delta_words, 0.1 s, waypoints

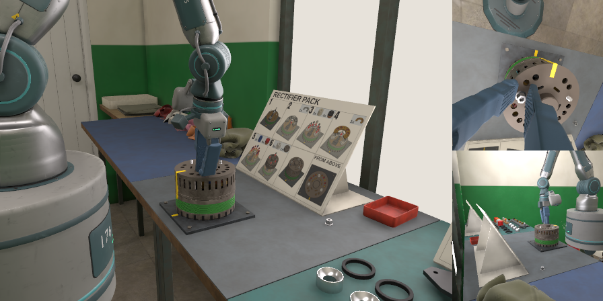R -53 265 793, -9 97 21, -39 -23 89, 17. Camera 399, 0 27 96, 100 0 0

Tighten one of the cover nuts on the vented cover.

R left 2 ccw 1
